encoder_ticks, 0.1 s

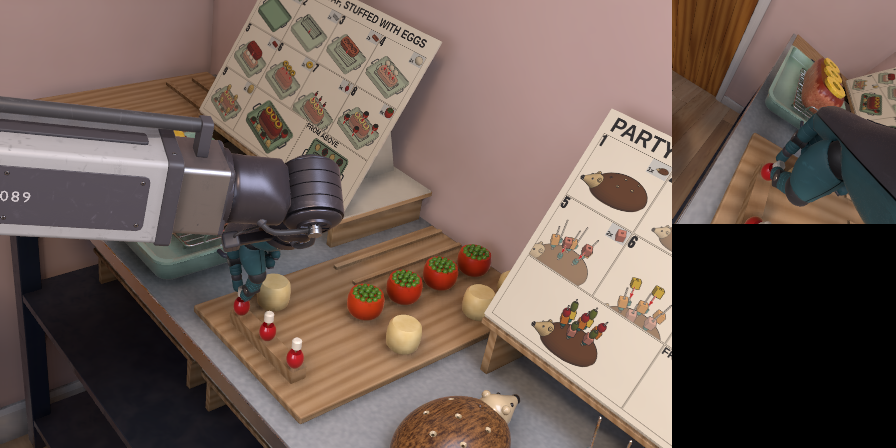R joints 15 82 34 36 -91 -104, 531 -16 71, 0 0 -100, 5 100 0, 0, tips 15 40 121, 17 61 122, 6 33 77, -8 28 68, -17 30 59. Torso joints 704. Base. Camera 82 -802 731, 51 69 -52, 84 -53 12
2215,2978,34,2460,1016,861,0,15,40,121,17,61,122,6,33,77,-8,28,68,-17,30,59,704,0,0,2048

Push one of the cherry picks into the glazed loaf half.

2215,2980,34,2460,1014,862,0,18,56,114,18,46,118,7,32,73,-8,28,64,-16,31,57,704,0,0,2048
